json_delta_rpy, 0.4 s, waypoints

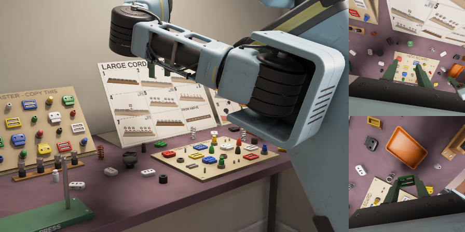R 346 -232 83, 0 0 -100, -84 -55 0, 39. L 545 52 247, 0 0 -100, -22 -98 0, 47. Base. Camera -239 890 397, 63 -73 -24, -76 -65 0

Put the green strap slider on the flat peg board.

{"right": {"position": {"x": 5.6, "y": 149.5, "z": -1.5}, "rotation": {"roll": 0.7, "pitch": 0.0, "yaw": 18.1}, "grip": 0.27}, "left": {"position": {"x": 2.5, "y": -0.6, "z": 3.8}, "rotation": {"roll": -0.1, "pitch": -0.2, "yaw": 0.0}}, "base": {"forward": 0.0, "left": -0.1, "turn_left": 0.0}}
